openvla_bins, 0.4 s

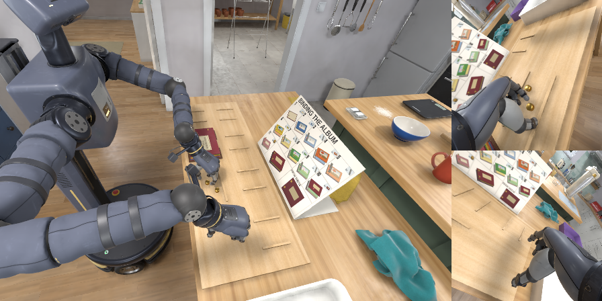R 11 215 581, -7 71 71, 97 -11 21, 62, tips 15 -6 125, 15 99 125, 7 44 74, -10 41 66, -22 39 60. L -74 121 857, -8 71 70, -90 -36 25, 28, tips 14 -12 124, 15 -68 125, 6 -44 73, -10 -40 65, -21 -39 59. Base. Camera 725, 7 -70 -71

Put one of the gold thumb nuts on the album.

128 128 128 128 128 128 165 128 128 128 128 128 128 128 128 128 128 128 128 128 128 128 126 127 129 128 128 128 22 128 128 128 128 128 128 128 128 126 128 128 126 128 128 126 128 128 128
